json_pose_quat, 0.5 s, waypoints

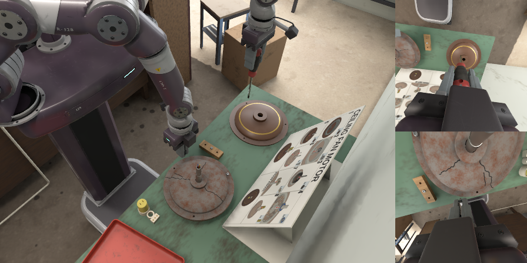R 317 81 81, -1 -1 -100, -9 -100 1, 8. L 361 370 271, 0 0 -100, 5 100 0, 33. Base. Camera 676 -288 865, -38 47 -80, 78 63 0
{"right": {"position": [0.317, 0.081, 0.081], "rotation": [0.004, 0.999, -0.047, -0.002], "gripper": 0.008}, "left": {"position": [0.361, 0.370, 0.271], "rotation": [0.001, 0.027, 1.000, -0.001], "gripper": 0.033}, "base": [0.000, 0.000, 0.000]}

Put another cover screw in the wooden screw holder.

{"right": {"position": [0.324, 0.165, 0.067], "rotation": [0.001, 0.984, -0.179, -0.002], "gripper": 0.000}, "left": {"gripper": 0.023}}
